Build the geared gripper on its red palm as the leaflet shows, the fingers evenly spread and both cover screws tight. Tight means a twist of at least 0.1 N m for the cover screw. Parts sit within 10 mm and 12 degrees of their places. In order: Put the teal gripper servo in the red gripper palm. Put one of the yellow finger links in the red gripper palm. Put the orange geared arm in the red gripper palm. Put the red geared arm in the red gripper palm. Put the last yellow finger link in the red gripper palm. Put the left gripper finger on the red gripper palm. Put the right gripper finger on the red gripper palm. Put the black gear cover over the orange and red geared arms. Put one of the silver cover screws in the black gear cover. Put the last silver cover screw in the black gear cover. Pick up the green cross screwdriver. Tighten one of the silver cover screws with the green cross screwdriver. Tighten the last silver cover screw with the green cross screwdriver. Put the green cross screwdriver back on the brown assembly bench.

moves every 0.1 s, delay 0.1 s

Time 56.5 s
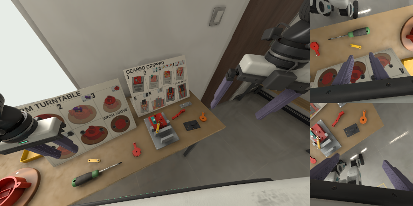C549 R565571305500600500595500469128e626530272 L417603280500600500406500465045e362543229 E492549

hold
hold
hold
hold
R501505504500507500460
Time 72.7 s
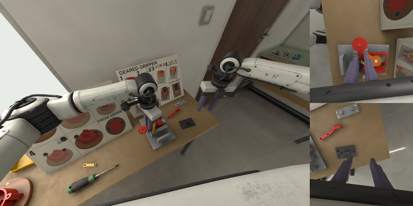C549 R567612337500600500600499501051e620539284 L493620319500600500448500586015e423555291 E490549

L520500516500535500500
L520500516501535500500
L520500516501535499500
L520500515501533499500
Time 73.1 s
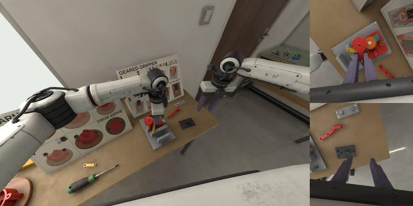C549 R567612337501600500600499501051e620539284 L502620326500600500500500600015e435552293 E490549

L518502514501530500500
L512507510501521500500
L507511506501512500500
L503509502500506500500
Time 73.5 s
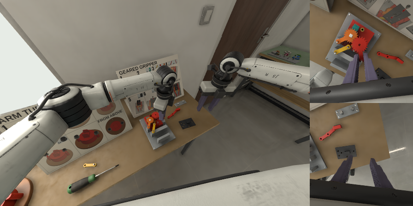C549 R567612337500600500600500501051e620539284 L510622331500600500542500591015e445550294 E490549

hold
L500500500
hold
L500500500
L500502500
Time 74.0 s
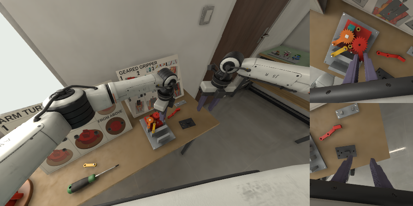C549 R567612337500600500600500501051e620539284 L511624332500600500547500588015e446551293 E490549

L500505500
L500506500
L500505500501499501500
L500503500
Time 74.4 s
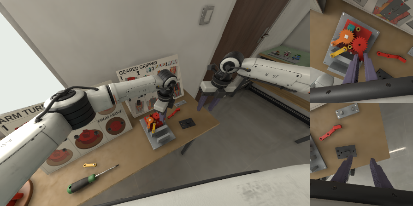C549 R567612337500600500600500501051e620539284 L511626332500600500547500588015e447552293 E490549

L500501500500500500500
hold
hold
L500505500
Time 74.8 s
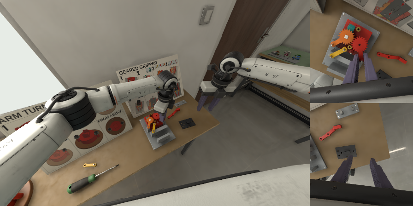C549 R567612337500600500600500501051e620539284 L511627332499600500546500589015e447552293 E490549

L500510500
L501507500
L501502500
hold
